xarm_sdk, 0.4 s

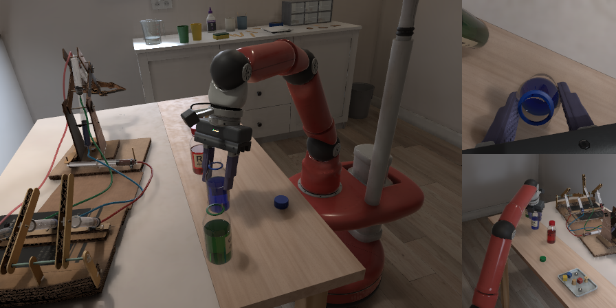R 538 357 72, 23 17 -96, 60 -80 0, 46. Camera 657 916 443, -23 -85 -48, -96 29 -5
arm.set_servo_cartesian([537.7, 357.1, 71.7, -179.9, -16.8, 36.6])
arm.set_gripper_position(358)

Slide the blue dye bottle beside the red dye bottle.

arm.set_servo_cartesian([536.8, 356.8, 72.6, -180.0, -16.9, 36.6])
arm.set_gripper_position(282)
